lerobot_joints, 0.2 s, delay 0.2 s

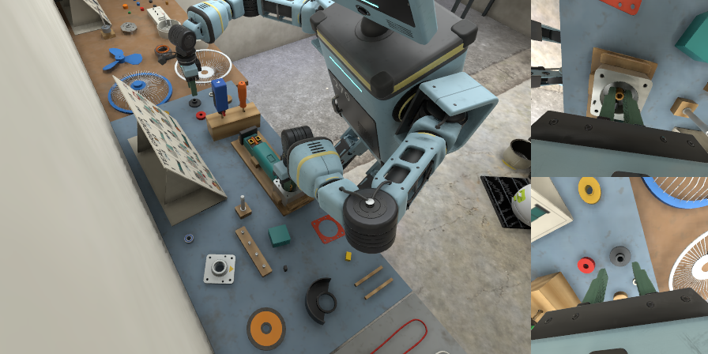R joints 106 65 -88 90 86 -83 25, 515 -436 78, 0 0 -100, 0 -100 0, 44. L joints 115 33 -107 128 -101 77 15, 351 111 55, 0 0 -100, 99 16 0, 15. Torso joints 418. Base. Camera 660 586 861, -25 -54 -81, -92 39 3
{"right_j1.pos": 106.1, "right_j2.pos": 64.6, "right_j3.pos": -88.4, "right_j4.pos": 89.7, "right_j5.pos": 86.2, "right_j6.pos": -83.2, "right_j7.pos": 25.3, "right_grip.pos": 40, "left_j1.pos": 115.3, "left_j2.pos": 32.9, "left_j3.pos": -107.4, "left_j4.pos": 127.9, "left_j5.pos": -100.9, "left_j6.pos": 76.6, "left_j7.pos": 15.3, "left_grip.pos": 13, "t1.pos": 418.4, "forward.pos": 0.0, "left.pos": 0.0, "turn_left.pos": 0.0}

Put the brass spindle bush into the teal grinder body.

{"right_j1.pos": 106.1, "right_j2.pos": 64.5, "right_j3.pos": -88.4, "right_j4.pos": 89.5, "right_j5.pos": 86.2, "right_j6.pos": -83.2, "right_j7.pos": 25.2, "right_grip.pos": 49, "left_j1.pos": 114.1, "left_j2.pos": 32.5, "left_j3.pos": -108.1, "left_j4.pos": 127.1, "left_j5.pos": -102.3, "left_j6.pos": 76.0, "left_j7.pos": 15.3, "left_grip.pos": 0, "t1.pos": 418.2, "forward.pos": 0.0, "left.pos": 0.0, "turn_left.pos": 0.0}
